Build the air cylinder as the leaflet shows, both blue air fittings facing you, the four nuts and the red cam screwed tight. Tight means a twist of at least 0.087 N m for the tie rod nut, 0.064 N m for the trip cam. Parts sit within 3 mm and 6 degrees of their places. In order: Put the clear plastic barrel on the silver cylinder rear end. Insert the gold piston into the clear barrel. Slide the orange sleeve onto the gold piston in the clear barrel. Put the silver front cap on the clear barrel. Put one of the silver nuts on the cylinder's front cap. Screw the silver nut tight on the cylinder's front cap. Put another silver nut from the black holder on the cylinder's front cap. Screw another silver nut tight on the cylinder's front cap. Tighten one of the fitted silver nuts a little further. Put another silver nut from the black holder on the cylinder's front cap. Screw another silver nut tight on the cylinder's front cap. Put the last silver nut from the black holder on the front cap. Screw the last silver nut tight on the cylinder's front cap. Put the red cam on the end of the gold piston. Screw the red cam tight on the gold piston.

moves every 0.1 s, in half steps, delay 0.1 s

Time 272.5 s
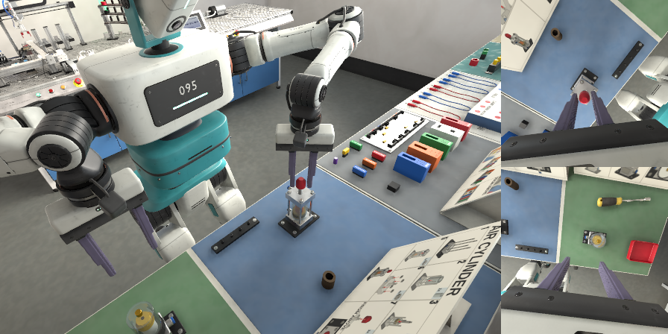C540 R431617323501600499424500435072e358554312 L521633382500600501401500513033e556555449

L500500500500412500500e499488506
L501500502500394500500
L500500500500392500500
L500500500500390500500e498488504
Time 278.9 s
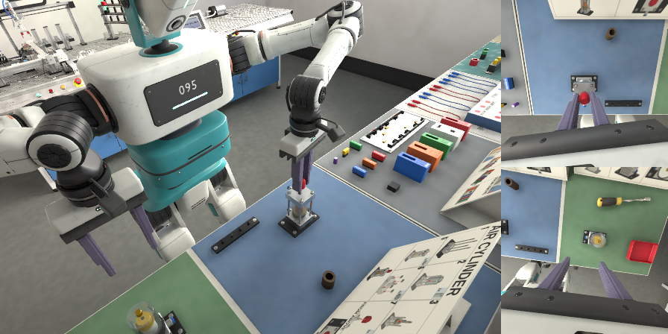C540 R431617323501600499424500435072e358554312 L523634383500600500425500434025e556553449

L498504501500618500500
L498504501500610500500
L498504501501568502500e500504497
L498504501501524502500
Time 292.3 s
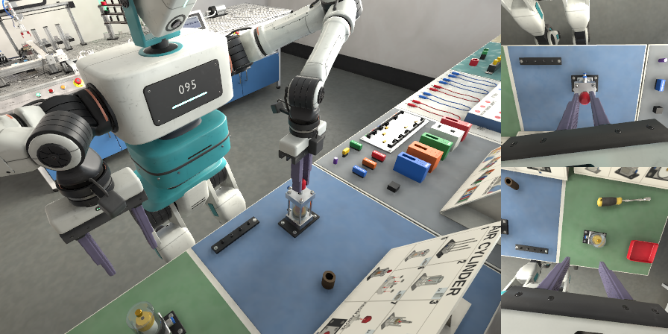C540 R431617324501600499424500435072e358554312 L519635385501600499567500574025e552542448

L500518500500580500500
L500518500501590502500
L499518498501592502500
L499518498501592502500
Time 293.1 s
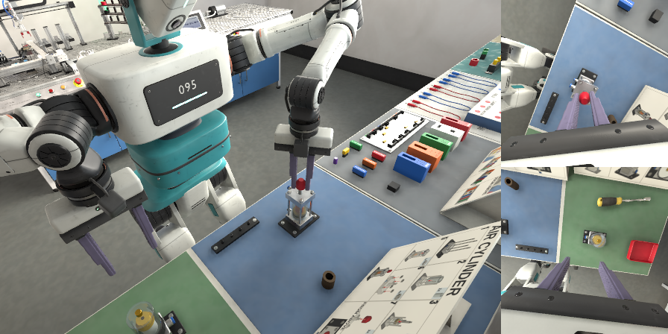C540 R431617324501600499424500435072e358554312 L521635386501600499593499464025e554548449

L497518500501592502500
L497518500501592502500
L497516500501592502500
L497518500500592500500
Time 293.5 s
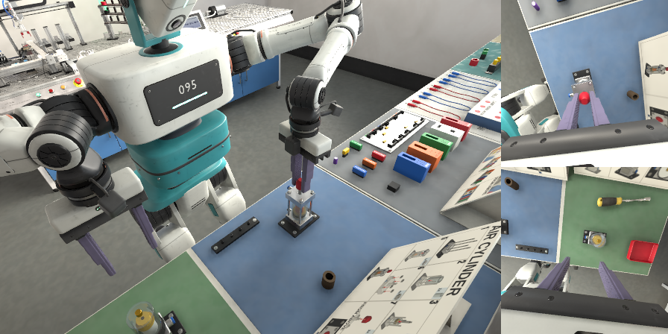C540 R431617324501600499424500435072e358554312 L523635386500600500548500412025e555552449

L497518500500592500500
L497518500501592502500
L497518500501586502500
L497518500501578502500
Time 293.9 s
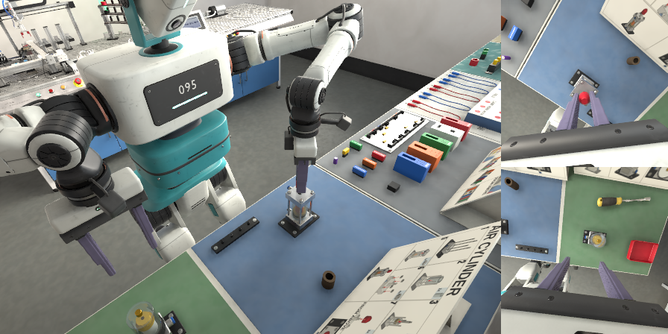C540 R431617324501600499424500435072e358554312 L523635384500600500481500402025e556555449

L498518501500570503500
L498518501498564501500
L497518500500558500500
L497518500501552502500
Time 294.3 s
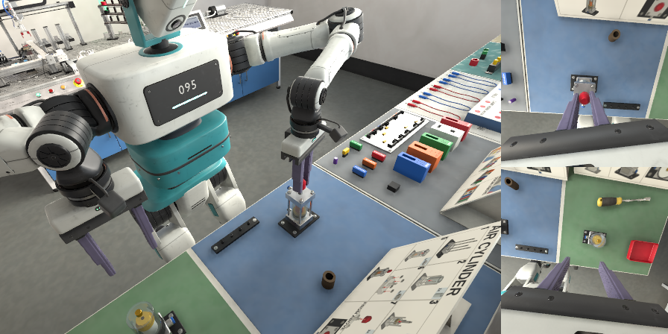C540 R431617324501600499424500435072e358554312 L523635383500600500434500425025e557557449

L498518501501532502500
hold
hold
L502500499500500500515
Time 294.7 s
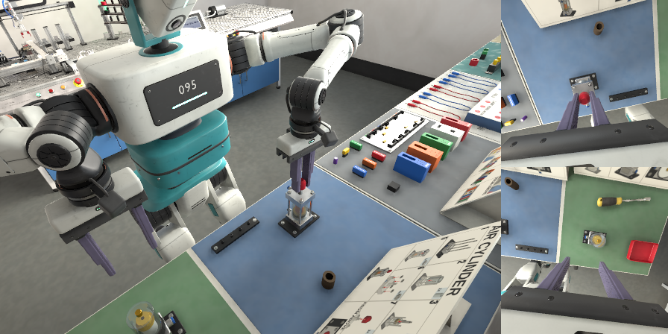C540 R431617324501600499424500435072e358554312 L523635383500600500418500443025e557557449

L502500499500500500508
hold
hold
L500502500
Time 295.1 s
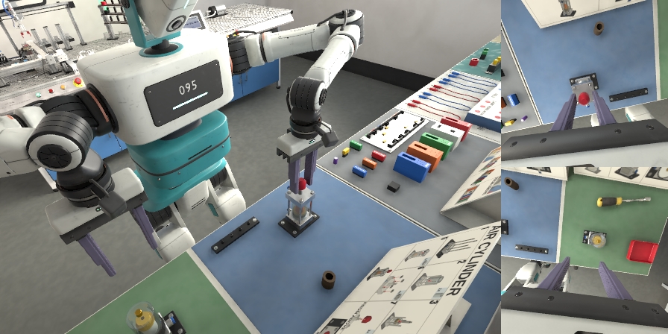C540 R431617323501600499424500435072e358554312 L523635383500600501418500443040e557557449

hold
L500502500500496500500
L498508501500456500500
L497516502500410500500
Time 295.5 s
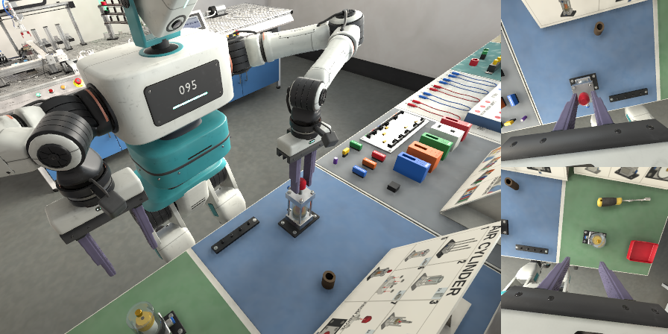C540 R431617323501600499424500435072e358554312 L523635383500600500418500442033e557558449

L498512501498388501500e498496501
L500504500498384501500e497492500
L500498500500384500500
L500498500500384500500e498490501
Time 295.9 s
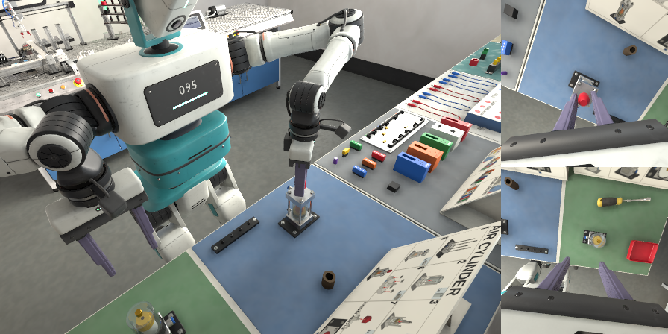C540 R431617323501600499424500435072e358554312 L523637384500600500482500402033e557557449

L500500500500382500500
L500500500500382500500
L500500500498384501500e497488502
L500500500498384501500
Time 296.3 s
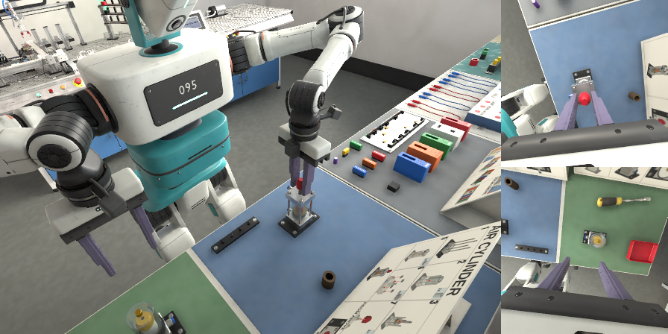C540 R431617323501600499424500435072e358554312 L522637386500600500565500424033e556555449

L501500502500382500500
L500500503500382500500e496484498
L500500500500384500500
L500500500500384500500
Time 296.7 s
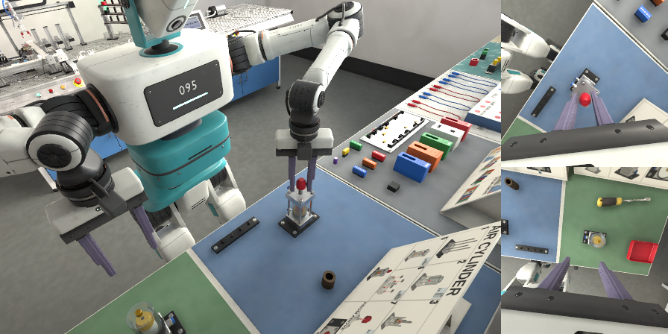C540 R431617323501600499424500435072e358554312 L520637386500600499600500504033e556552449

L502500499500382500500
L502500499500382500500e494488492
L500500500500384500500
L500498500500384500500
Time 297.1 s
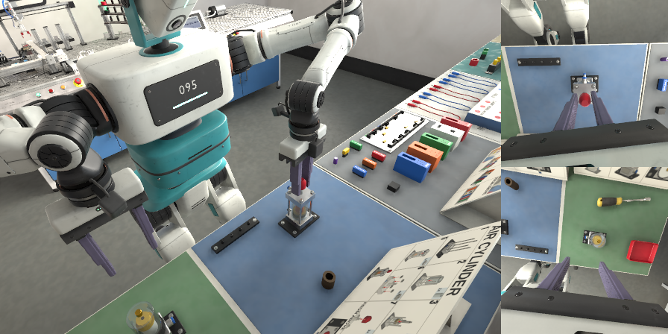C540 R431617323501600499424500435072e358554312 L519637385500600500568500573033e555550448

L500500503500384500500e493484495
L498500501500386500500
L498498501500404500500
L500500500500428500500
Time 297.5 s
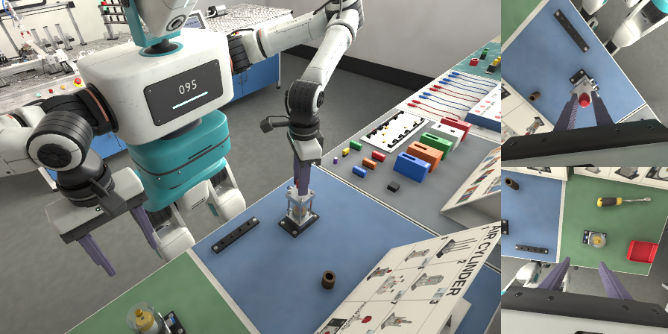C540 R431617323501600499424500435072e358553312 L519637384501600500476500597033e554547448

L500500500500454500500
L500500500500474500500
L500500500500488500500
hold
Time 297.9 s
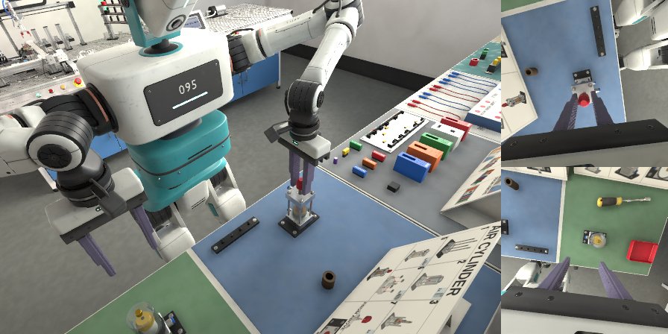C540 R431617323501600499424500435072e358553312 L520637383501600500441500581033e553546448

hold
L500500500500502500467
hold
hold
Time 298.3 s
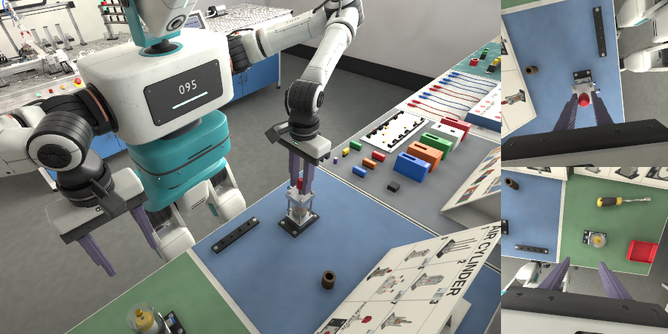C540 R431617323501600499424500435072e358553312 L520637383501600500440500580033e553546448

hold
L501502502
L501506502
L501512502
L501516502
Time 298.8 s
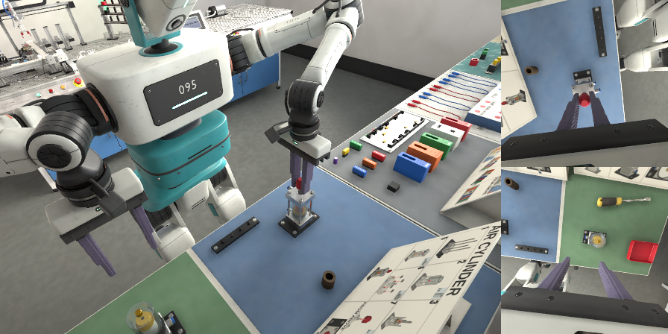C540 R431617323501600499424500435072e358553312 L520637383501600500440501580025e553546448

L500518503
hold
L500518503501504502500
L500518503503534500500
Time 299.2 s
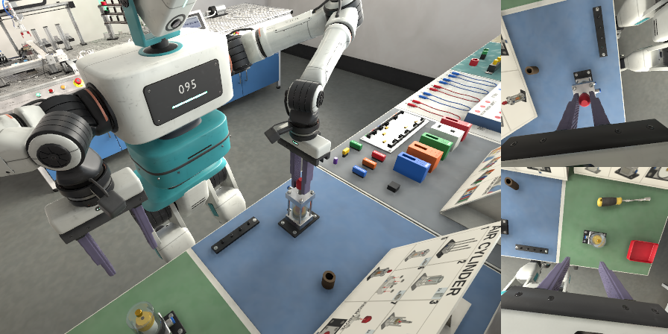C540 R431617324501600499424500435072e358553312 L520637383501600500440501580025e553546448

L500518503503570500500
L500518503501590502500
L500518503501594502500
L500518503500594500500
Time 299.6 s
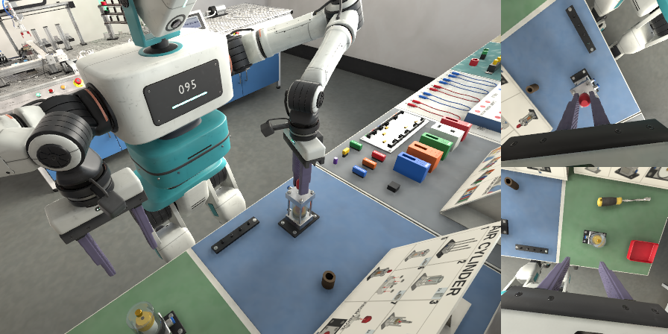C540 R431617324501600499424500435072e358554312 L519637383501600500471500596025e554548448

L500518503500594500500
L500518503503594500500
L500518503503596500500
L500518503501596502500
